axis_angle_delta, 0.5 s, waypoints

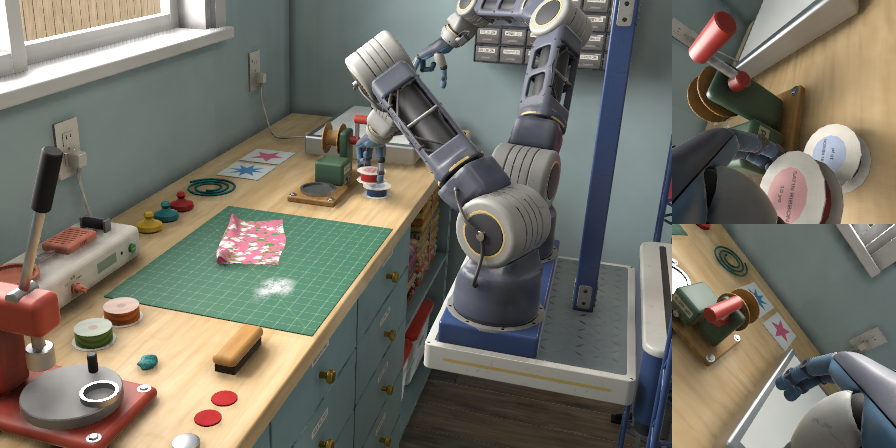R 503 -621 1127, 0 -1 -100, 100 1 0, 60, tips 13 3 104, 20 76 105, 6 75 106, -8 34 55. L 574 -382 950, 0 1 -100, -71 71 1, 61, tips 13 -2 105, 20 -76 106, 5 -76 105, -8 -35 47. Camera 73 1347 1533, 30 -88 -37, -94 -33 1

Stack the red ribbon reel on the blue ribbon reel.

right position: 0.0 0.0 0.0; gripper: 6.0; thumb: 0.0 -0.1 0.0; index: 0.0 0.0 0.0; middle: 0.0 0.0 0.0; ring: 0.0 0.0 0.0
left position: 0.0 -2.8 -0.4; rotation: -0.85 -0.52 -0.06 0.7; gripper: 4.6; thumb: 0.1 -1.6 0.0; index: 0.0 0.8 0.1; middle: 0.0 0.8 -0.1; ring: 0.0 0.0 0.0
